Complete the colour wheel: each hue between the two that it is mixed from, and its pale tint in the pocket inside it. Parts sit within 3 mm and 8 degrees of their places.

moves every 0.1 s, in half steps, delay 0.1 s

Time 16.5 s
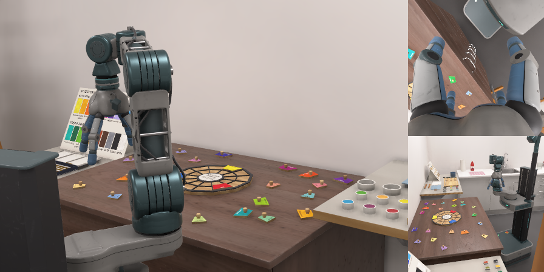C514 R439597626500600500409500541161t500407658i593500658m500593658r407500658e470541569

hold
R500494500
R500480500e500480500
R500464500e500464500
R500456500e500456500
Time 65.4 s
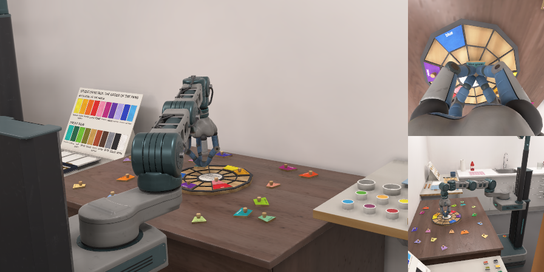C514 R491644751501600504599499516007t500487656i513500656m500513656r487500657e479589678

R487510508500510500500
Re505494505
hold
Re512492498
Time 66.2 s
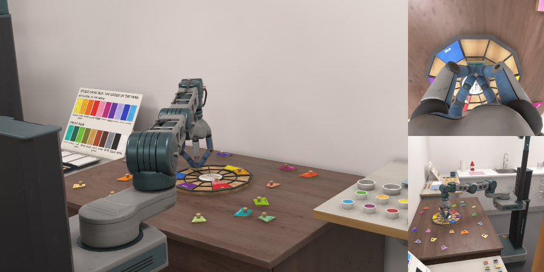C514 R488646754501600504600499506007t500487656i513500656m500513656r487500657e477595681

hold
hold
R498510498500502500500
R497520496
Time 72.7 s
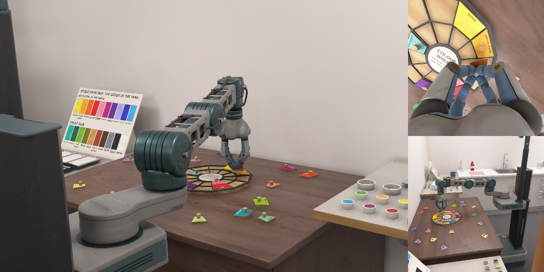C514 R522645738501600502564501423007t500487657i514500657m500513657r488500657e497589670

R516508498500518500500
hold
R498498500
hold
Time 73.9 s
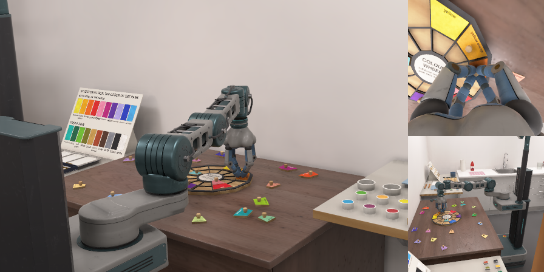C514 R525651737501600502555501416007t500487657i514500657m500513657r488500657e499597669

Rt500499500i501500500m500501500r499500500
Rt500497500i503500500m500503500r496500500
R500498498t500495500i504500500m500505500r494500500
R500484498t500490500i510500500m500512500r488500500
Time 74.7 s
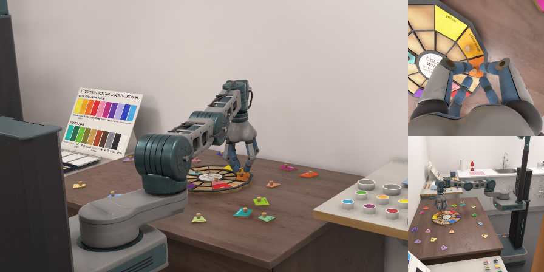C514 R527645737503600505553502415030t500475657i524500657m500524657r475500657e500596669

R508492501502502498500e507488507
R500498500e501490510
Re497488510
hold
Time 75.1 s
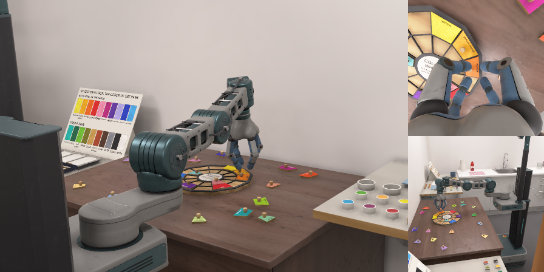C514 R529643738506600506552502415034t500473657i526500657m500526657r474500657e502595670

Re490492512
Re482494515
Re478498513
Re477500509
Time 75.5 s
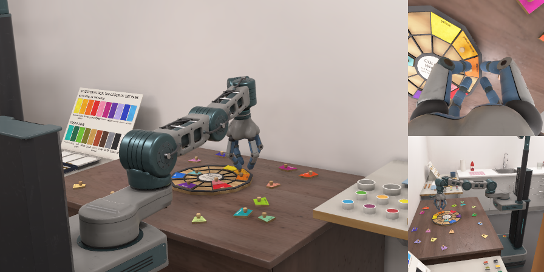C514 R529643738505600506552502415034t500473657i526500657m500526657r474500657e500593673

Re475500508
Re471504508
Re473502506
Re475506506
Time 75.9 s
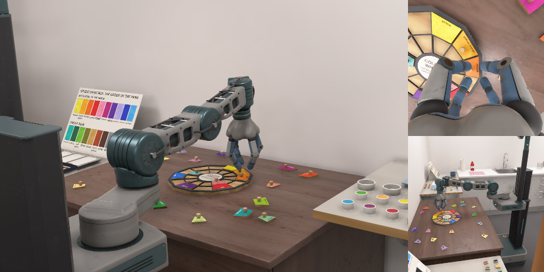C514 R529644738505600506552503415034t500473657i526500657m500526657r474500657e494593674

Re473506506
Re469506506
hold
Re477516507
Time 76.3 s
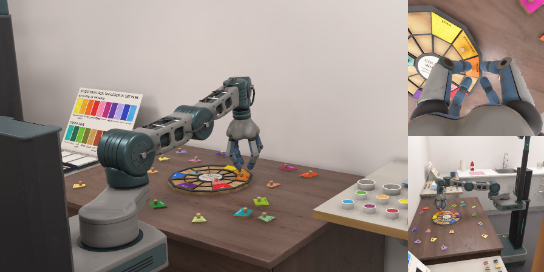C514 R529644738505600506552503415034t500473657i526500657m500526657r474500657e489592675

Rt500499500i502500500m500502500r498500500
R510496501503502495500
R529492506511508494500t500499500
R547492503515512490500e475448493
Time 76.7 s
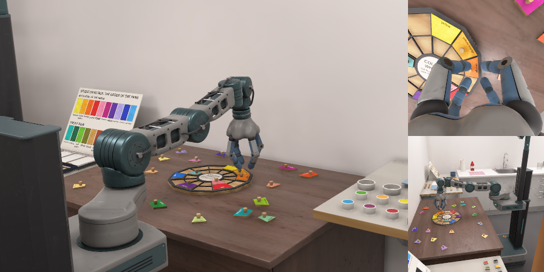C514 R531643738507599508551503414036t500473657i528500657m500528657r472500657e486594676

R553488501516514486500t500498500i502500500m500502500r498500500e473442492
R573490500522518481500
R602498506533526477500t500497500i503500500m500503500r497500500
R619500512541530476500
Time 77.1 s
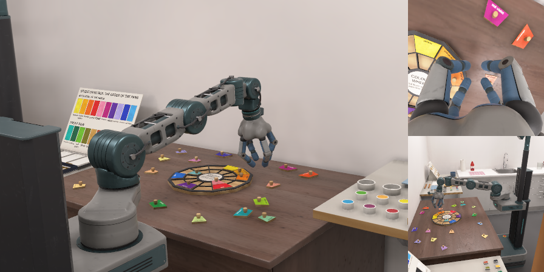C514 R545641739518596521541512410040t500471657i529500657m500530657r470500657e485587673

R621498513545528477500t500498500e530510468
R621500511544526480500e536508471
R612504508542524482500
R588510510536518485500
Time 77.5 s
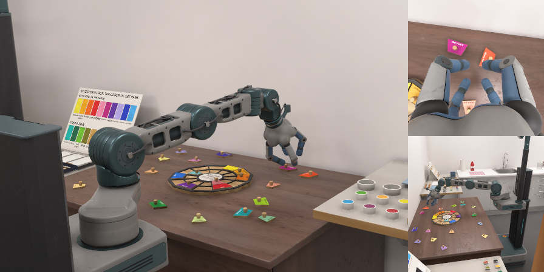C514 R570641742537583542526534410044t500469657i531500657m500531657r469500657e491590667

R566510511531514488500
R548518507523510493500
R529522508516506496500
R513514504
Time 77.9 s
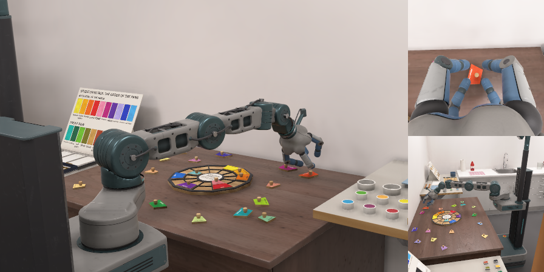C514 R583644744547571552520549415044t500468657i531500657m500531657r469500657e497596664

hold
hold
hold
R502504502t500501500
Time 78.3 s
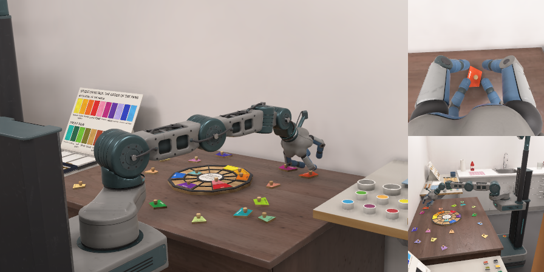C514 R584645744548570553520551416044t500468657i531500657m500531657r469500657e497598664

R507516509t500502499i497500499m500497499r503500499
R514530514t500505499i492500498m500492498r507500498
R512534512t500504500i496500500m500496500r504500500
R505524505t500503501i497500501m500497501r503500501
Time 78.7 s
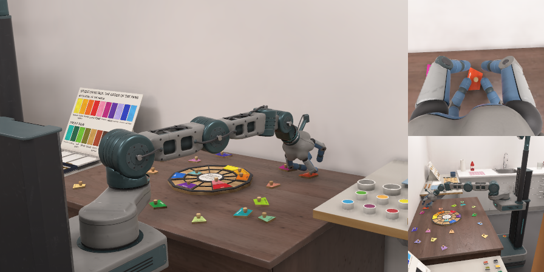C514 R586649746548570553520550416037t500472657i527500656m500527656r472500656e500599665

R498514500t500503501i498500501m500498501r502500501
R498510498t500501500i499500500m500499500r501500500
R500508498t500505498i493500498m500493498r506500498
R498506498t500508497i488500496m500489496r511500496
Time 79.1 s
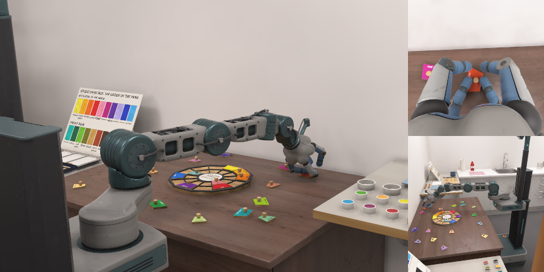C514 R586652746548570554520551416031t500475657i525500657m500525657r475500657e500601665

Rt500509497i487500495m500488495r512500495
Rm500491496
Rt500503499i495500498m500492497r508500497
R500496500m500492497r508500497
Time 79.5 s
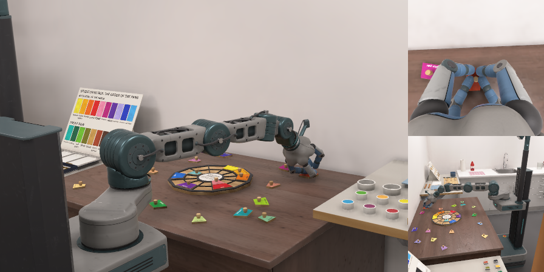C514 R586653746548570553520551416016t500484654i512500652m500519655r481500655e500601665

R498488498
R493478493
R487466482502506500500m500492496e471488494
R479460467500512500500e452486493
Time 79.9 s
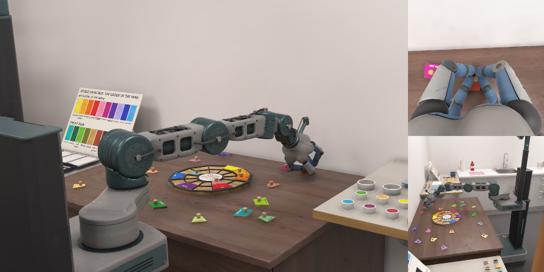C514 R585650745548569553520551416015t500484654i511500652m500518655r481500655e499600664

R468462444500520500500e429486486
R457470421500528500500
R444482401498536500500
R436490390498542500500
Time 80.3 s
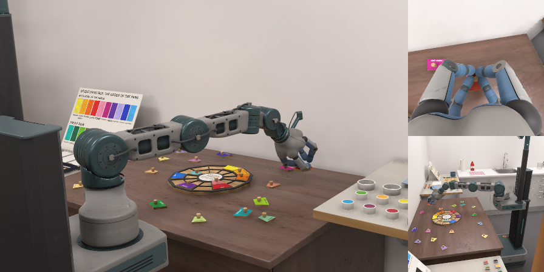C514 R578642732556569546506552415015t500484654i511500652m500518655r481500655e485597661

R435500386498544500500e395496456
R440504391498542500500e412502460
R451514408498536500500
R461522427498530500500
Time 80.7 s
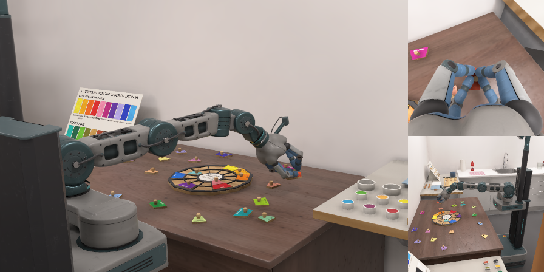C514 R565642709567569529482552417015t500484654i511500652m500518655r481500655e464596652

R470538448496522501500
R479544467496514501500
R488540484498508500500
R497528494
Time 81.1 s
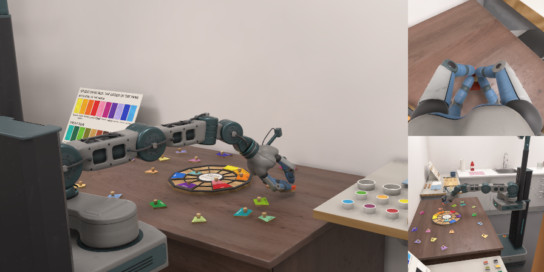C514 R560650699570569519471551419015t500484654i511500652m500518655r481500655e456598647

R500518498
R500512500
R500506500
hold
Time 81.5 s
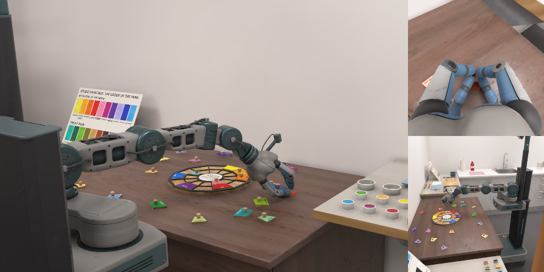C514 R560653699570569518471551419015t500484654i511500652m500518655r481500655e456600647

hold
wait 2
R500498500t500499500i501500500m500494497r506500497
Rt500496502i507500503m500499500r501500500
Rt500491503i513500505m500505502r495500502
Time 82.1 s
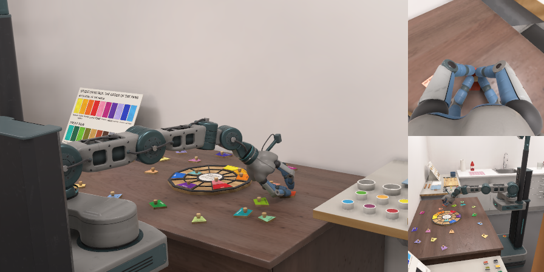C514 R560653699570569518471551419016t500484654i511500652m500519655r481500655e456600647

R502500500t500491503i514500505m500507502r493500502
Rm500507502r493500502
R500502500m500507502r493500502
R498500500m500507502
